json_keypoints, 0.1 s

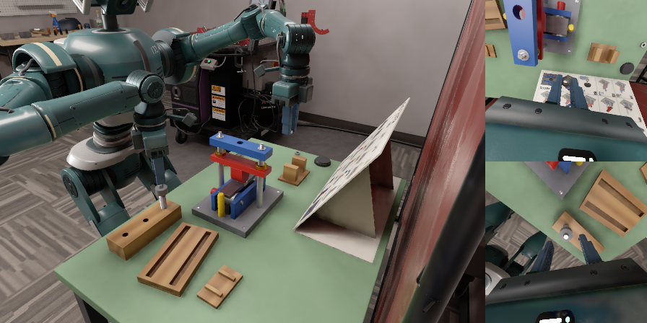R 327 -157 144, 0 1 -100, 82 -58 -1, 50. L 549 86 227, 0 0 -100, 9 100 0, 16. Base. Camera 827 -572 522, -47 74 -49, 84 54 1
{"right": {"points": [327.4, -158.1, 263.5, 298.6, -137.1, 143.7, 355.7, -177.3, 143.3]}, "left": {"points": [548.3, 85.3, 347.5, 550.2, 103.8, 227.6, 547.0, 67.8, 227.4]}, "base": [0.0, 0.0, 0.000]}

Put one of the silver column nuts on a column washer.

{"right": {"points": [327.4, -157.7, 263.6, 298.7, -136.7, 143.8, 355.7, -176.9, 143.5]}, "left": {"points": [544.0, 76.9, 358.5, 543.5, 87.6, 238.5, 544.9, 67.2, 238.4]}, "base": [0.1, 0.0, 0.000]}
